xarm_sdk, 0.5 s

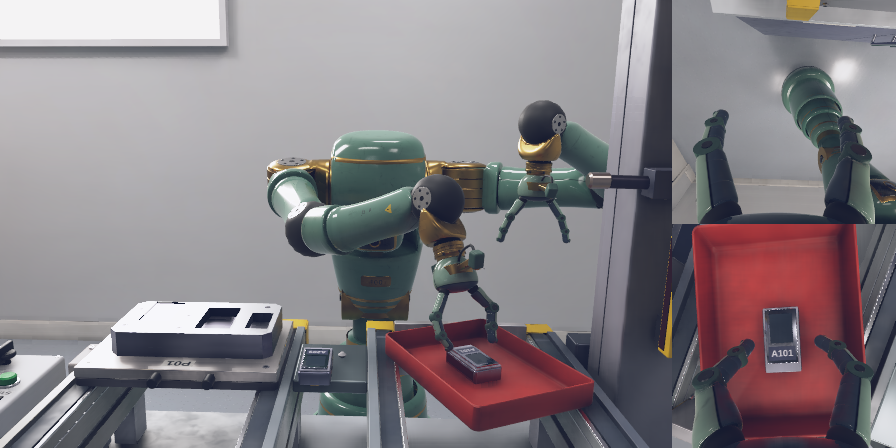R 567 100 942, 46 20 -86, 40 -92 0, 48, tips 0 -29 96, 0 29 97. L 320 237 1009, 0 0 -100, 0 -100 0, 83, tips 0 50 96, 0 -49 97. Camera 1227 -26 1215, -98 -4 -20, -5 100 0
right.set_servo_cartesian([567.1, 100.5, 942.0, 180.0, -30.1, 23.4])
right.set_gripper_position(489)
right.move_thumb(0.0, -29.3, 96.0)
right.move_index(0.0, 29.5, 96.8)
left.set_servo_cartesian([319.7, 236.5, 1008.9, 180.0, 0.1, 0.0])
left.set_gripper_position(850)
left.move_thumb(0.0, 49.7, 96.4)
left.move_index(0.0, -49.3, 96.7)

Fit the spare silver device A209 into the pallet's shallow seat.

right.set_servo_cartesian([566.6, 58.3, 973.8, 179.9, -30.0, 21.1])
right.set_gripper_position(493)
right.move_thumb(0.0, -30.2, 96.0)
right.move_index(0.0, 29.8, 96.2)
left.set_servo_cartesian([319.6, 236.5, 1008.9, 180.1, 0.1, 0.0])
